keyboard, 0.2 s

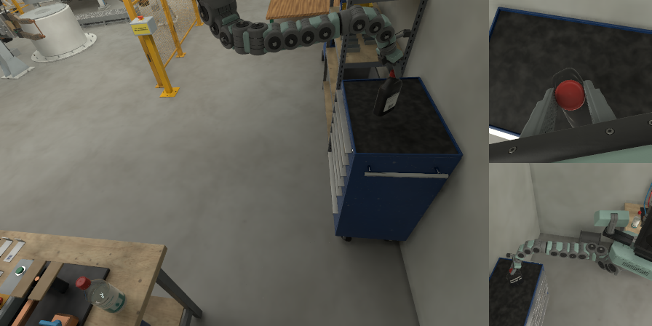R 608 694 1135, 47 87 14, 29 0 -96, 39. Base. Camera 976, -10 73 68, 99 14 0

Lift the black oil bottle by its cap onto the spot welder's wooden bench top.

> x38 B -20 -35 -5.2
